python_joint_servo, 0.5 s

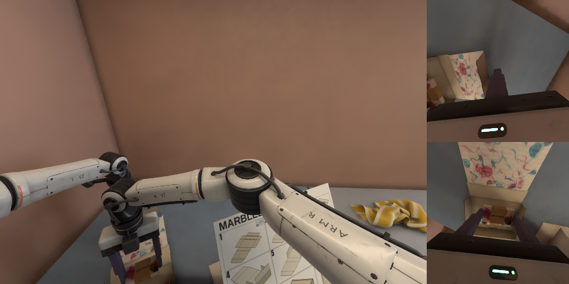R joints 90 -10 -104 59 -77 81 -119, 453 94 77, -10 -1 -99, 11 -99 0, 84. L joints 97 12 -119 49 -73 67 132, 656 150 100, 17 2 -98, 98 12 18, 0. Torso joints 376. Base. Camera 158 -29 582, 88 -29 -39, -31 -95 0
right.servo_j([1.567, -0.176, -1.817, 1.025, -1.352, 1.410, -2.082])
right.gripper.move(0.084)
left.servo_j([1.691, 0.203, -2.072, 0.862, -1.279, 1.162, 2.301])
left.gripper.move(0.000)
torso.move(0.376)
base.move(0.000, 0.000, 0.000)

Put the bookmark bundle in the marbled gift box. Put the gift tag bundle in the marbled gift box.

right.servo_j([1.501, -0.236, -1.913, 0.985, -1.384, 1.297, -2.060])
right.gripper.move(0.073)
left.servo_j([1.698, 0.205, -2.071, 0.866, -1.278, 1.168, 2.302])
torso.move(0.373)
